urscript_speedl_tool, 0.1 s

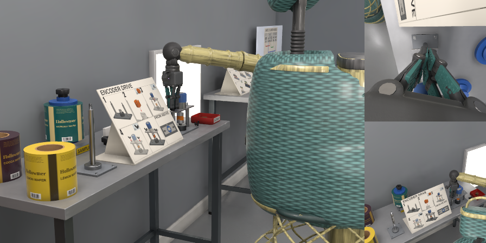R -43 378 2159, 0 100 0, -72 0 69, 3. Camera 519, 0 21 98, 100 0 0

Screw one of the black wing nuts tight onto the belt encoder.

speedl(in_tool([-0.001, 0.000, 0.000, 0.03, 0.00, 1.04]), a=5)
rq_move(255)
